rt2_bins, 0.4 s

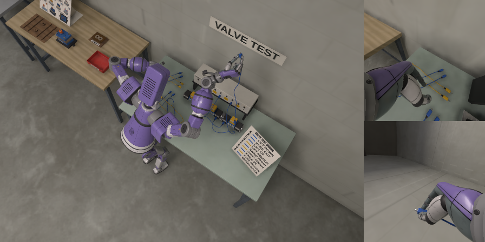R 469 -304 1001, 86 28 42, 11 -92 37, 1, tips 16 35 124, 16 58 125, 7 45 62, -10 43 56. L 420 298 182, 30 -54 -78, -38 -82 42, 13, tips 15 -27 124, 15 -67 125, 7 -43 74, -10 -40 66. Base. Camera -370 -789 2198, 28 30 -91, 77 -64 2

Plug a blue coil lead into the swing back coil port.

0 128 128 128 128 128 128 255 128 128 128 128 128 128 128 128 128 128 128 128 128 128 128 128 128 128 219 128 128 128 128 128 128 128 128 128 128 128 128 136 140 124
